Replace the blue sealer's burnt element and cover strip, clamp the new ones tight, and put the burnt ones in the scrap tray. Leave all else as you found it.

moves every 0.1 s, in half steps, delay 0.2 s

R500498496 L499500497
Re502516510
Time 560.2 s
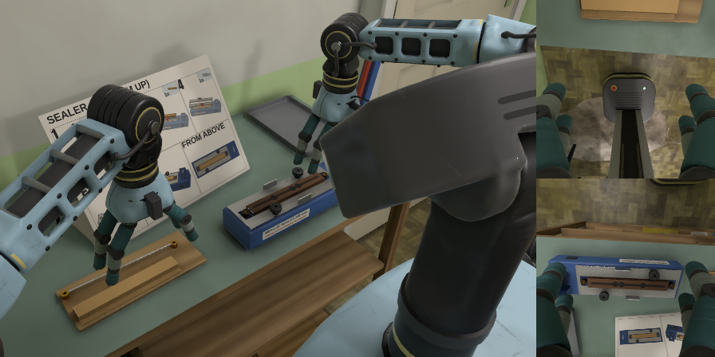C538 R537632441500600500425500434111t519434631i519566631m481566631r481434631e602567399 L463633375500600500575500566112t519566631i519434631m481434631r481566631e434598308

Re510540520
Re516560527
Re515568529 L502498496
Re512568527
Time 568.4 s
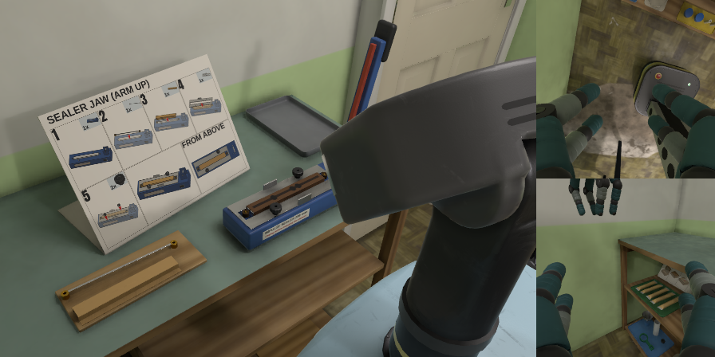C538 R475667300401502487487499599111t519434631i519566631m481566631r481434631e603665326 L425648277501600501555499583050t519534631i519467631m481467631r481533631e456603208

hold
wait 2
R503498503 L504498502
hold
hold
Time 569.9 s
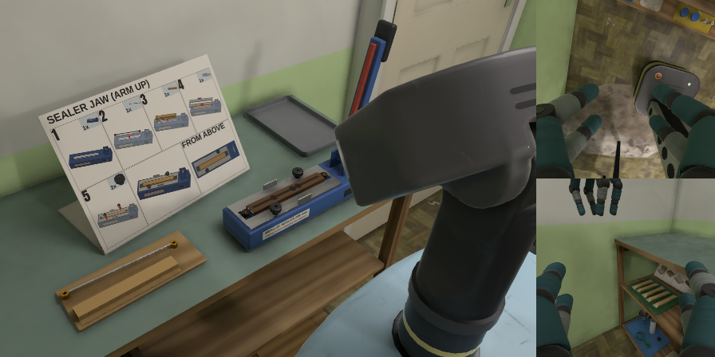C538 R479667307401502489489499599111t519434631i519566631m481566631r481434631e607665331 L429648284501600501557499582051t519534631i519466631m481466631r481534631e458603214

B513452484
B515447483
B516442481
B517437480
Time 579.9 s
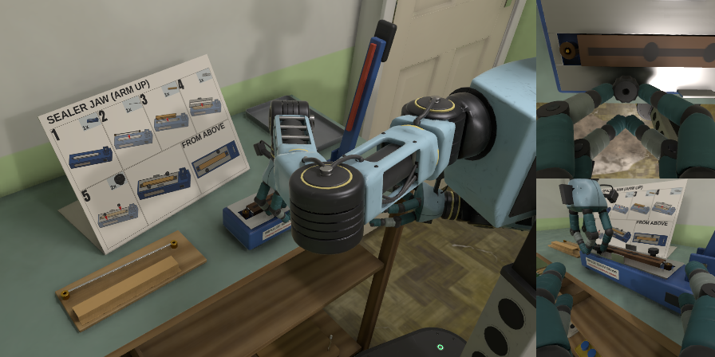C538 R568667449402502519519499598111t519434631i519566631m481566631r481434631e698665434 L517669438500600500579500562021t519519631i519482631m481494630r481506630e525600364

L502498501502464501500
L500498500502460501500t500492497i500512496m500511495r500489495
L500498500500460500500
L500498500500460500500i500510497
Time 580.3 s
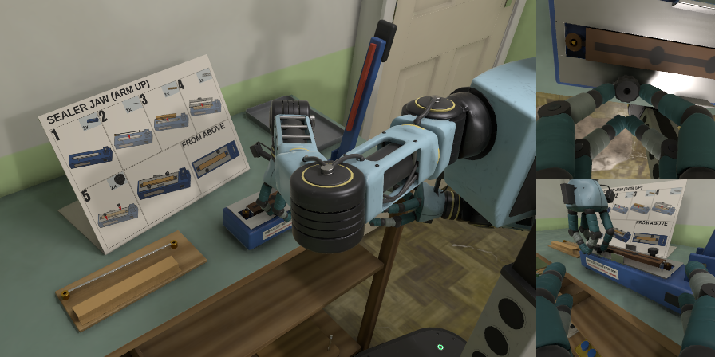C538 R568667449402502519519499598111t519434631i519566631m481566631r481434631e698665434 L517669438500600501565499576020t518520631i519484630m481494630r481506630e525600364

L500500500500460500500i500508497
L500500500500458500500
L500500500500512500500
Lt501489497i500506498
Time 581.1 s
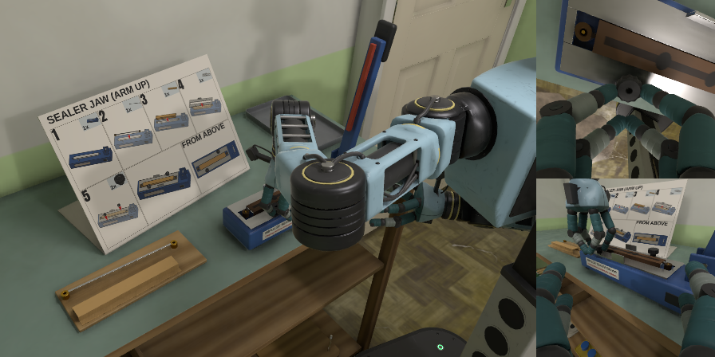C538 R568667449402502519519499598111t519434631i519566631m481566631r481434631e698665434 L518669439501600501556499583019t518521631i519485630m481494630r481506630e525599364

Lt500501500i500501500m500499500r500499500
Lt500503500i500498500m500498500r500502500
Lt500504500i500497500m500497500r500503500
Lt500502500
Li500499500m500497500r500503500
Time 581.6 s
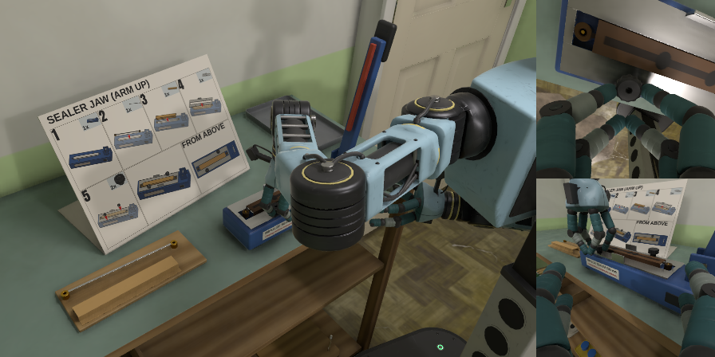C538 R568667449402502519519499598111t519434631i519566631m481566631r481434631e698665434 L518669439500600501556499583022t518522631i519484630m481492631r481507631e525599364

L502498501t500497500i500499500m500490500r500511500
Lt500496500i500499500m500490500
hold
Li500499500m500495500
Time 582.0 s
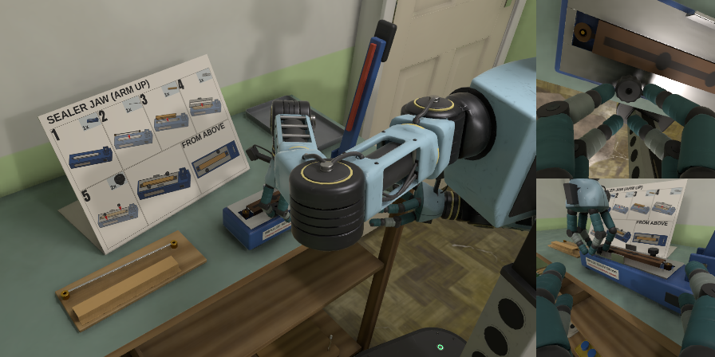C538 R568667449402502519519499598111t519434631i519566631m481566631r481434631e698665434 L518669439501600501556499583026t518524631i519482630m481489631r481511631e525599364

Lt500498500m500498500r500502500
hold
Lt500497499
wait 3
Lt500497500
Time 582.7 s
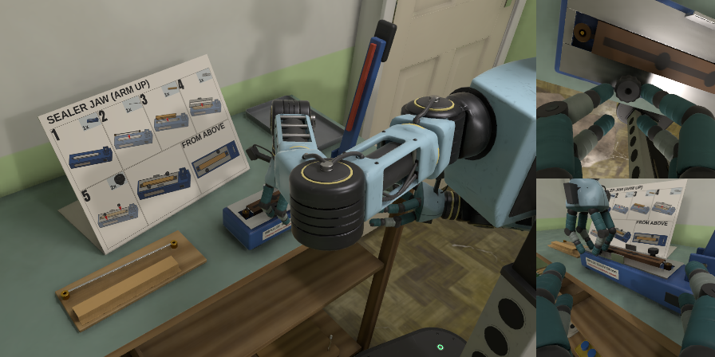C538 R568667449402502519519499598111t519434631i519566631m481566631r481434631e698665434 L518669439501600501556499583024t518521631i519481630m481480631r481520631e525599364

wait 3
L499500497t501497499
L499500497500502500500
L497500497
Lt500496499
L497500497
L498500499t500495499
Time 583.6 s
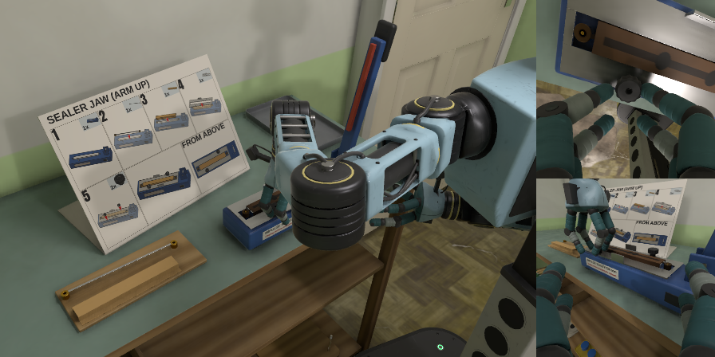C538 R568667449402502519519499598111t519434631i519566631m481566631r481434631e698665434 L517669439501600501557499582024t519521631i519481630m481480631r481520631e525599364

L502498501
Lt500494498
hold
Lt499494498
hold
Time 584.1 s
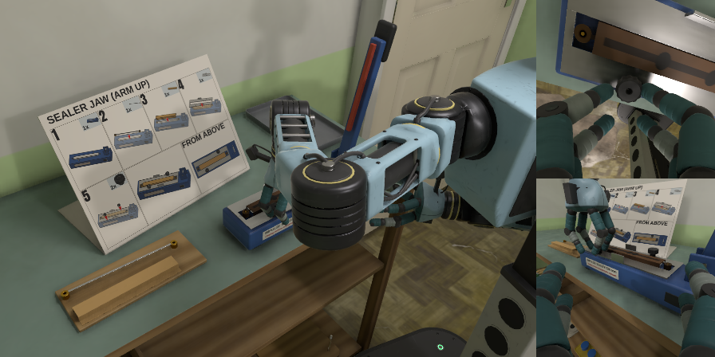C538 R568667449402502519519499598111t519434631i519566631m481566631r481434631e698665434 L517669439501600501557499582024t519521631i519481630m481480631r481520631e525599364

hold
Lt500499499i500504500m500504500r500496500
Lt501500500
L502500501m500504500r500496500
Lt501500500i500503500m500504500r500496500
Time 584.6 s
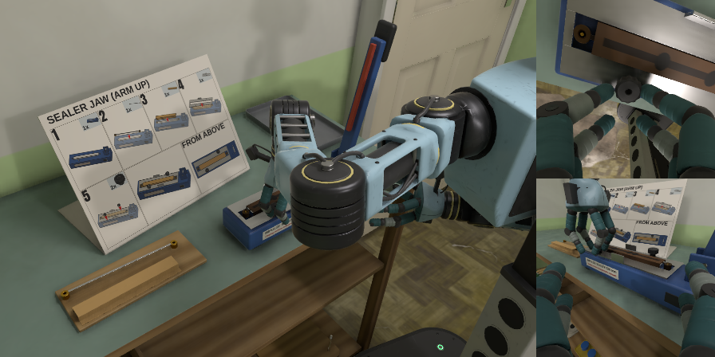C538 R568667449402502519519499598111t519434631i519566631m481566631r481434631e698665434 L517669439501600501557499582023t518521631i519482630m481482631r481518631e525599364

Lt500499500i500504501m500504501r500496501
Li500499500m500504500r500496500
Lm500505500r500495500
Lm500505500r500494500
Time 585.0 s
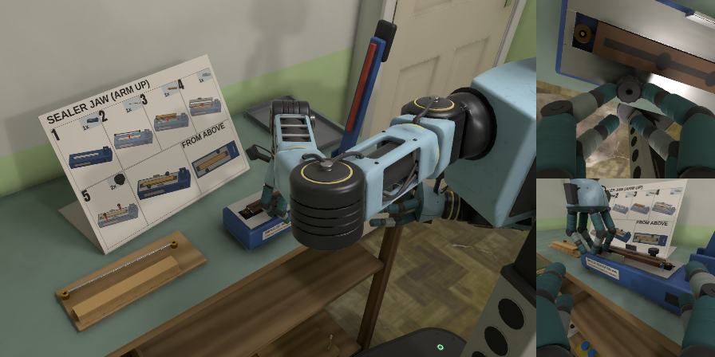C538 R568667449402502519519499598111t519434631i519566631m481566631r481434631e698665434 L517669439501600501557499582022t519522631i519484631m481486631r481514631e525599364

Lm500505500
Lm500505500r500495500
Lt500499500m500501500r500499500
Lt500492497i500511496m500510495r500490495
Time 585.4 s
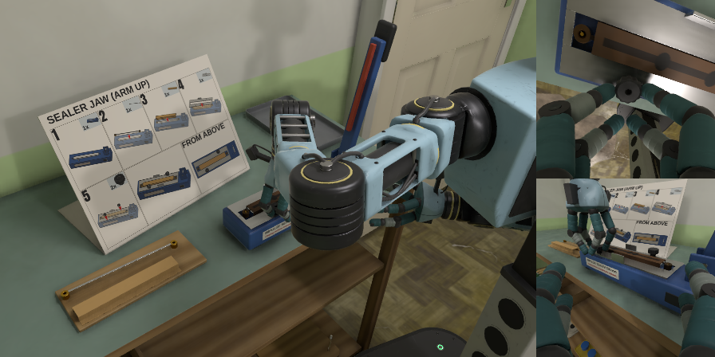C538 R568667449402502519519499598111t519434631i519566631m481566631r481434631e698665434 L517669439501600501557499582023t519522631i519483631m481492631r481508631e525599364

Lt500485494i500521491m500519488r500480488
Lt500481492i500527487m500525484r500474484
Lr500476485
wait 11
L502498501500496500500
L500498500500488500500
L500498500500480500500
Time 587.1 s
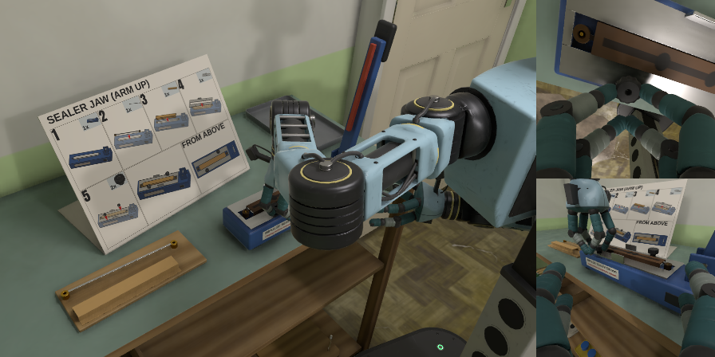C538 R568667449402502519519499598111t519434631i519566631m481566631r481434631e698665434 L517670439501600501556499583018t519519630i519485630m481495630r481505630e525599364

L500498500500474500500
L502498501500472500500
L502498501500472500500
L500498500500470500500
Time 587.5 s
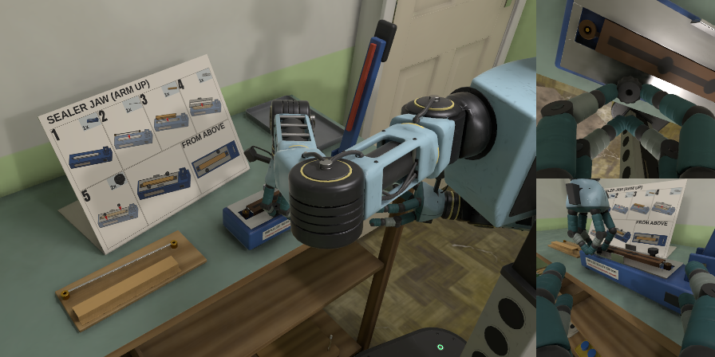C538 R568667449402502519519499598111t519434631i519566631m481566631r481434631e698665434 L518670439501600501547499588018t518520630i519486630m481495630r481505630e525599364

L500498500500470500500
L500498500499470502500
L500498500499470502500i500523488
L500498500501470503500
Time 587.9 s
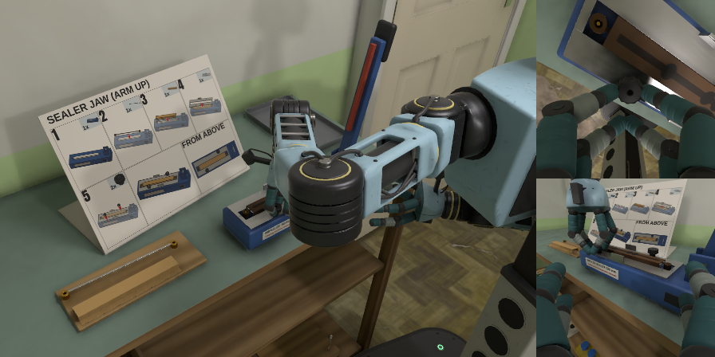C538 R568667450402502519519499598111t519434631i519566631m481566631r481434631e698665434 L518670440501600501530499595018t518521630i519487630m481495630r481505630e524599365

L498498499502470501500
L497498501500470500500
L497498501500470500500
L498498499500470500500
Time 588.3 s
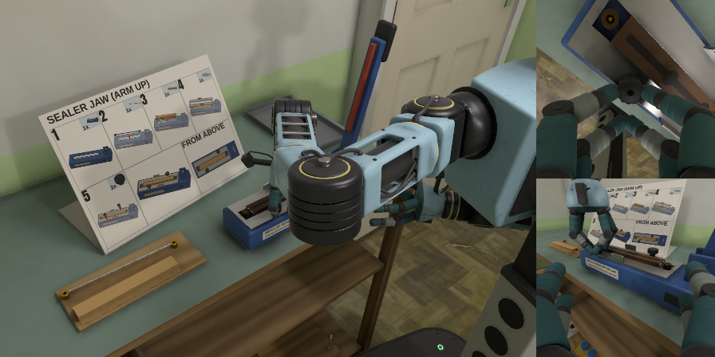C538 R568667450402502519519499598111t519434631i519566631m481566631r481434631e698665434 L518670440500600502517498599018t518521630i519487630m481495630r481505630e524599365

L496498498500470500500
L497498501500470500500
L495498502499470502500t501480493i499522489
L496498500499470502500
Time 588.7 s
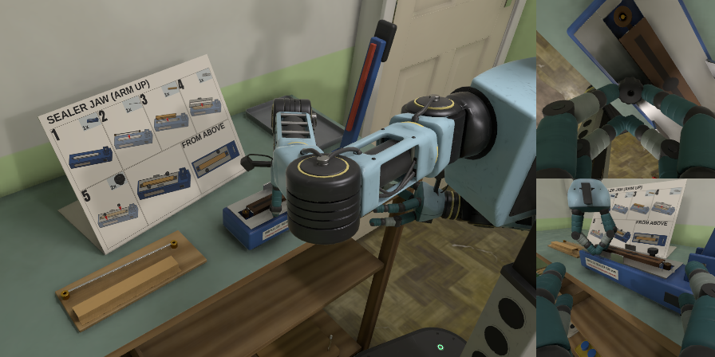C538 R568667450402502519519499598111t519434631i519566631m481566631r481434631e698665434 L518670441501600502501498600018t518521630i519487630m481495630r481505630e524599365

L494498499499470502500
L494498499500470500500
L493498501500470500500i499522489
L494498499500470500500i499522489
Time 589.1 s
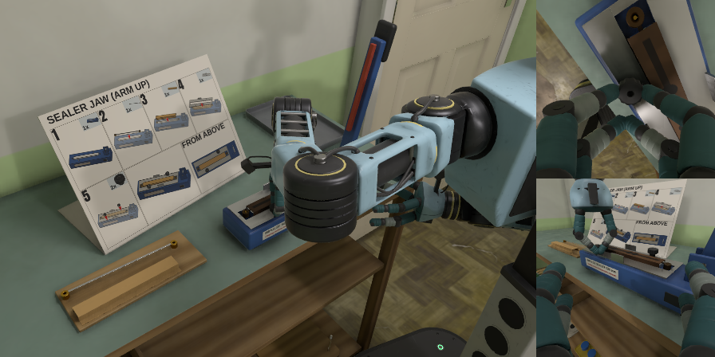C538 R568667450402502519519499598111t519434631i519566631m481566631r481434631e698665434 L518669442500600501485499599018t518521630i519487630m481495630r481505630e523599366

L492498498499468502500i499522489
L492498498499474502500i498522488
Li498522488
Li498522488
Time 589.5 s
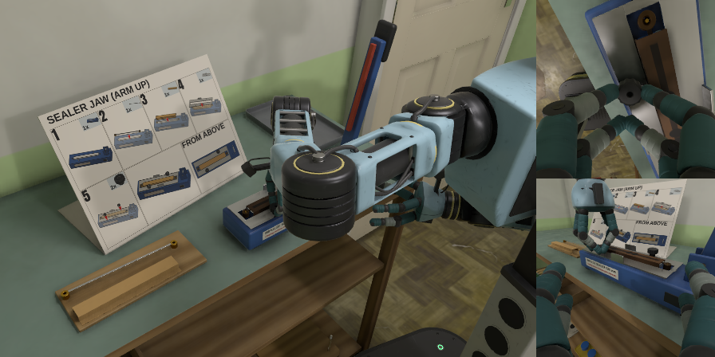C538 R568667450402502519519499598111t519434631i519566631m481566631r481434631e698665434 L518669443500600502469499595018t518521630i519487630m481495630r481505630e522599367

Li498523488
Li498523488
Li498523488
Lt501485495i498518492m500518490r500482490e499462506
Lt500495499i499506498m500506497r500493497e499424517
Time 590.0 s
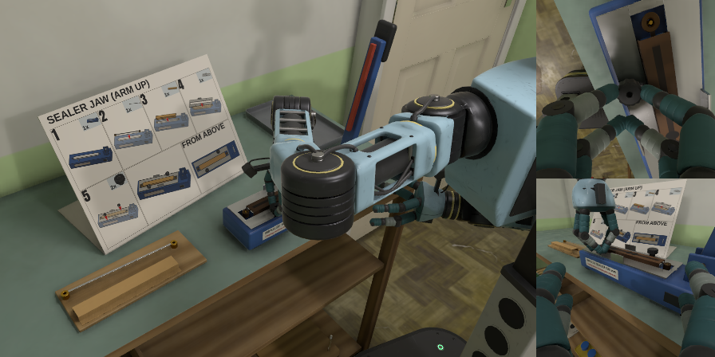C538 R568667450402502519519499598111t519434631i519566631m481566631r481434631e698665434 L518669443500600502465499594018t518521630i519487630m481495630r481505630e522599367

Lt500501500i500499500m500499500r500501500e499396530
Lt500503500i500497500m500497500r500503500
Lt501503500i500497500
hold
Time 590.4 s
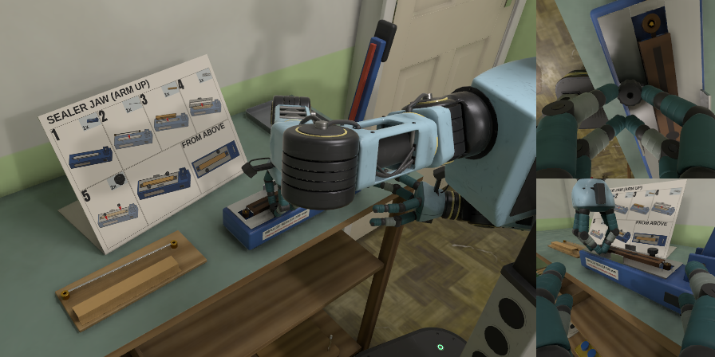C538 R568667450402502519519499598111t519434631i519566631m481566631r481434631e698665434 L518669443500600501465499594020t517522631i519486630m481493630r481507630e522589370

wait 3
Lt502502500
hold
hold
L496500498500498500500
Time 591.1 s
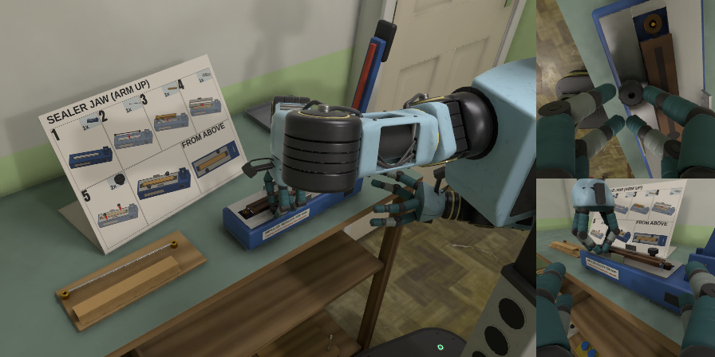C538 R568667449402502519519499598111t519434631i519566631m481566631r481434631e698665434 L518669442500600501465499594024t517523630i519483630m481492630r481508630e522585371

Lt501501500
hold
hold
L502500501t500500501
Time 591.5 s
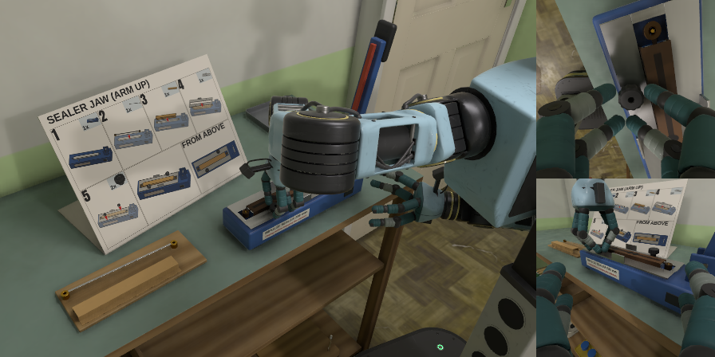C538 R568667449402502519519499598111t519434631i519566631m481566631r481434631e698665434 L517669442500600502464498593026t519525630i519483630m481492630r481508630e522584371

hold
hold
Lt499499500
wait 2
L502498501498500499500t499505500i500494500m500486500r500514500
L504496502496502498500t499506500m500485501r500515501
L508496506496510498500t500507501i500494501
L511498510498520499500t501500501m500493501
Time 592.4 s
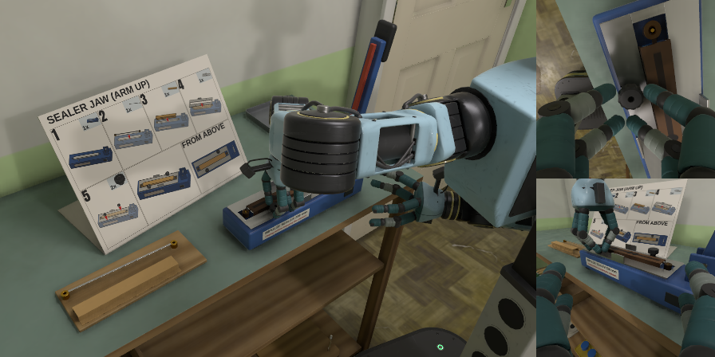C538 R568667449402502519519499598111t519434631i519566631m481566631r481434631e698665434 L517669442500600501464499593027t518525631i519482631m481490630r481510630e522584371

L512500508500532500500t501495500r500503500
L509500500499542502500t501493500i500499500r500502500
L505498494500562500500
L501498487500580500500
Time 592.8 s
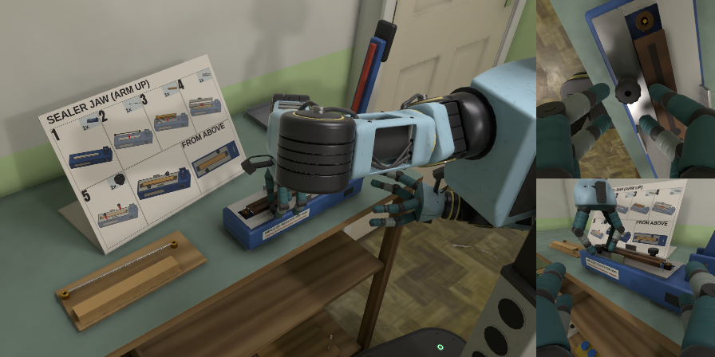C538 R568667449402502519519499598111t519434631i519566631m481566631r481434631e698665434 L518669443500600500473500596036t518529631i519477631m481477631r481523631e520585372

L500498485500594500500
L499498484500600500500
L496498485500600500500
L493500486500602500500e512496488
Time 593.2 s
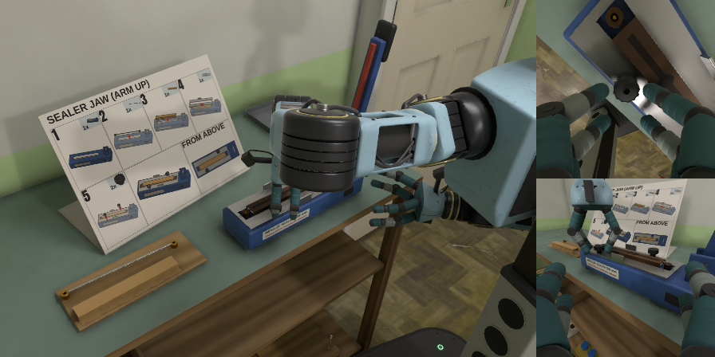C538 R568667449402502519519499598111t519434631i519566631m481566631r481434631e698665434 L518669441500600500515500599032t519524631i519476631m481476631r481524631e522584371

L491500487500600500500
L490500489500602500500
L489500490500600500500
L487498494500602500500
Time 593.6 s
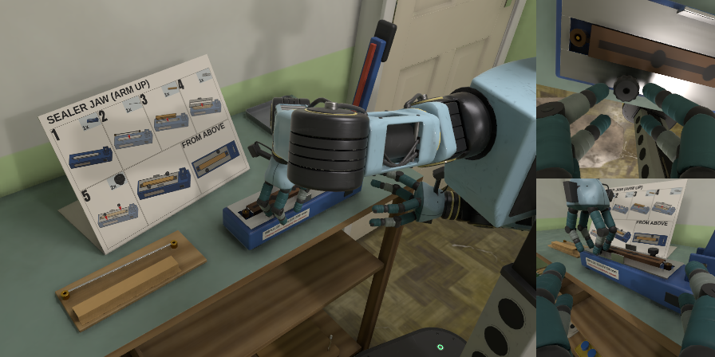C538 R568667449402502519519499598111t519434631i519566631m481566631r481434631e698665434 L517669439500600500568500573031t519524631i519476631m481476631r481524631e524583370

L486498496500600500500e502504496
L486498498500600500500
L487498500500600500500
L486498502500602500500
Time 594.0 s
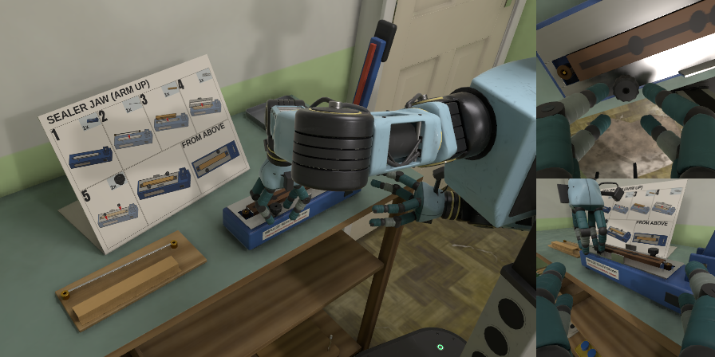C538 R568667449402502519519499598111t519434631i519566631m481566631r481434631e698665434 L515669437500600500597500523031t519524631i519476631m481476631r481524631e525582369

L487498505500602500500
L488500508500596500500
L492500507500568500500
hold
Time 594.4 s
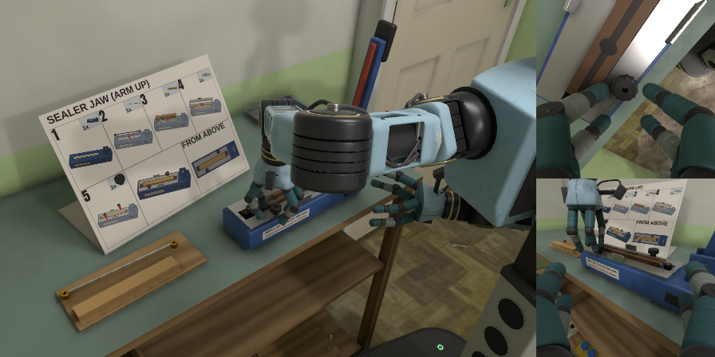C538 R568667449402502519519499598111t519434631i519566631m481566631r481434631e698665434 L512669437500600500593500464031t519524631i519476631m481476631r481524631e525583369

hold
L503498499
hold
hold
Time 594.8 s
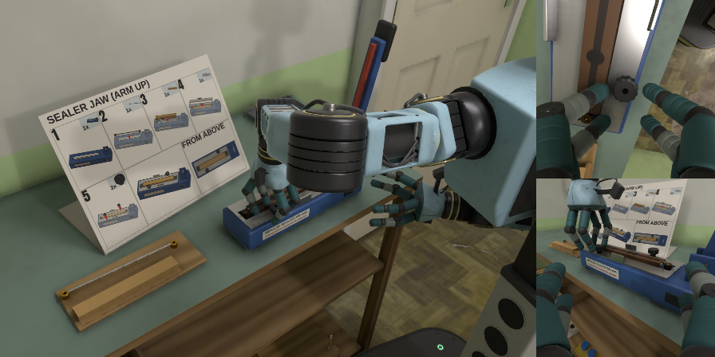C538 R568667449402502519519499598111t519434631i519566631m481566631r481434631e698665434 L511669438500600500579499438031t519524631i519476631m481476631r481524631e524583370

hold
L499498502
L498498504t500494500i500505500m500505500r500495500
hold
Li500505500m500505500r500495500
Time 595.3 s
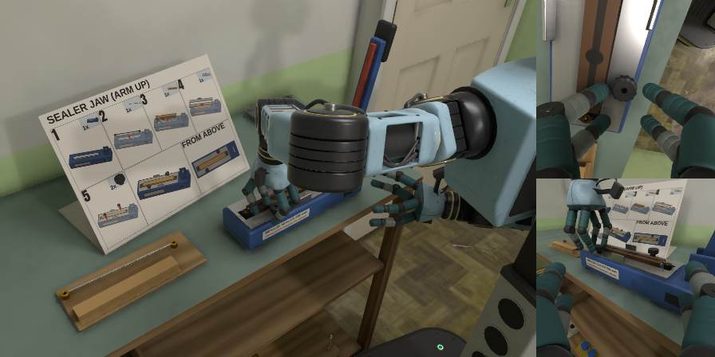C538 R568667449402502519519499598111t519434631i519566631m481566631r481434631e698665434 L511669438500600500579500438031t519524631i519476631m481476631r481524631e524583370

Lt500498499i500503499m500503499
L502500501500498500500t500494497i500508497m500508497r500493497
L503500499500486500500t500490496i500514495m500513495r500487495e502506496
L505498498500470500500t500488495i500517493m500516493r500484493
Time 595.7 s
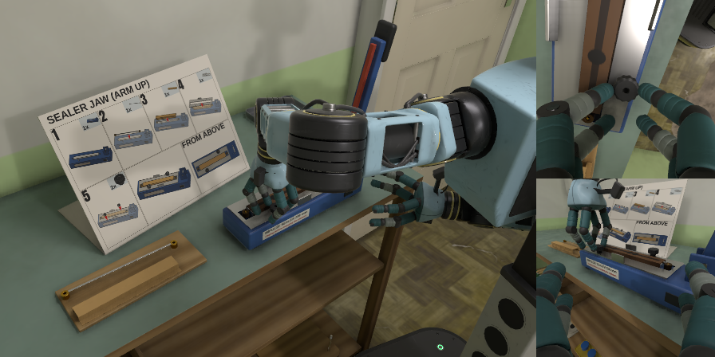C538 R568667449402502519519499598111t519434631i519566631m481566631r481434631e698665434 L511668438500600500579499438022t519519631i519481631m481481631r481519631e523583370

L507498499499458502500t500488496i500517493
L507498499499452502500t500487496i500518493m500508497r500492497
L510498498500442500500
L512498499500430500500t500488496i500517494m500505499r500495499
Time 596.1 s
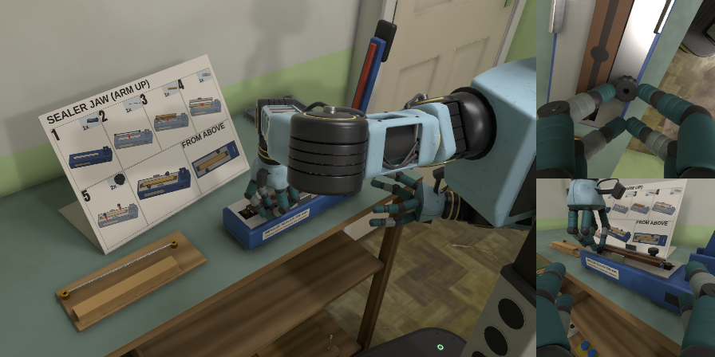C538 R568667449402502519519499598111t519434631i519566631m481566631r481434631e698665434 L511669438500600500586499449019t519518630i519483630m481494626r481507626e524584369

L513498500500422500500t500489496i500514495m500503499r500497499
L515498500500418500500t500491497i500511496m500500501r500500501
L514498502500416500500t501493498i500508497m500497501r500503501e503502497
Re499502502 L514500502500416500500t501495499i500506498m500495502r500505502
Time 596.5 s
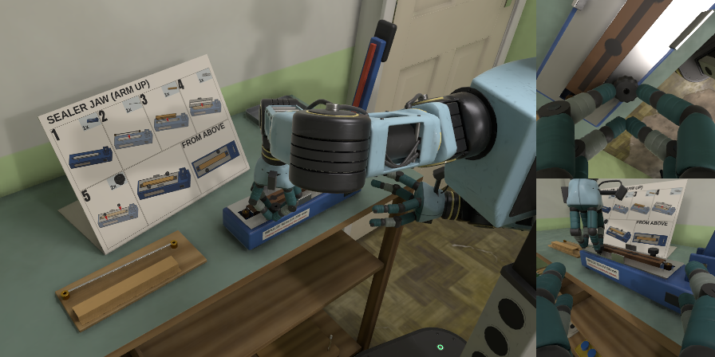C538 R568667449402502519519499598111t519434631i519566631m481566631r481434631e698665434 L513669438500600499599500485019t518518631i519483630m481494627r481507627e524583369

L514500504500416500500t501496500i500505499m500494502r500506502
L513500506500416500500t500497499i499504499m500494502r500506502
L512500508500416500500t500497499i499503499
L511500510499418502500i499502499m500496501r500504501e494506504
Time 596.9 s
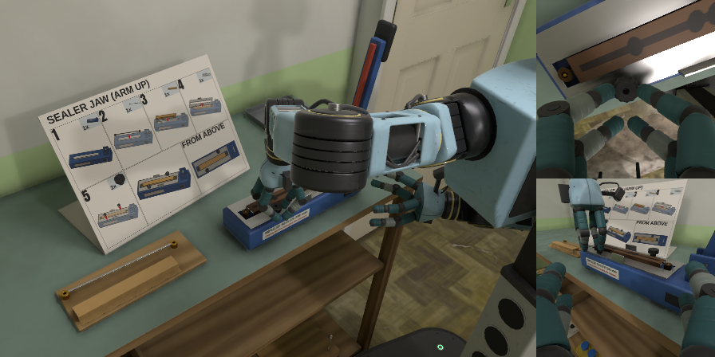C538 R568667449402502519519499598111t519434631i519566631m481566631r481434631e698665435 L515669438500600500594500533020t518518631i519482631m481490629r481511629e525582369

L510498511499418502500i499504499m500499500r500501500
L510498511500418500500t501493498i499508497m500504498r500496498
L508498512500416500500t501490497i499513496m500509497r500491497
L505500513500416500500t501489496i499515494m500510496r500490496
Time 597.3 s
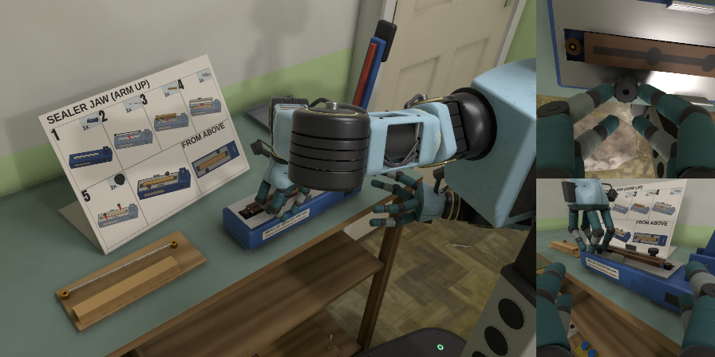C538 R568667449402502519519499598111t519434631i519566631m481566631r481434631e698666435 L517669439500600500568500573021t518519631i519481631m481486630r481515630e524583370

L505500513500416500500i499515495
L502500514500418500500t500492498i499511497m500501500r500499500e488512508
L500500513500418500500t500494499i499508498m500497502r500504502
L500500513499418502500t500496499i499507498m500495502r500505502
